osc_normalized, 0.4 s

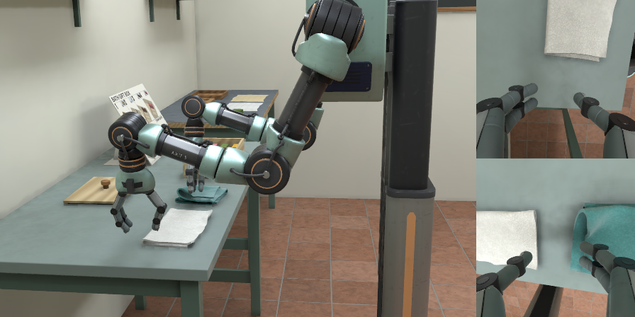R 470 -175 64, -1 23 -97, 1 -97 -23, 66, tips 0 -42 146, 12 41 147, -12 41 147. L 512 198 84, -1 -17 -98, -100 -1 1, 50, tips 0 34 146, 12 -33 147, -12 -33 147. Base. Camera 83 1461 563, 15 -96 -24, -99 -15 -2

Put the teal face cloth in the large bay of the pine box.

[-0.007, -0.198, -0.006, -0.146, -0.001, -0.001, 0.02, 0.000, 0.004, 0.000, 0.000, 0.002, -0.006, 0.000, -0.003, 0.000, 0.000, 0.000, 0.000, 0.000, 0.000, 0.000, 0.21, 0.000, 0.000, 0.000, 0.000, 0.000, 0.000, 0.000, 0.000, 0.000, 0.000, 0.000, 0.000]
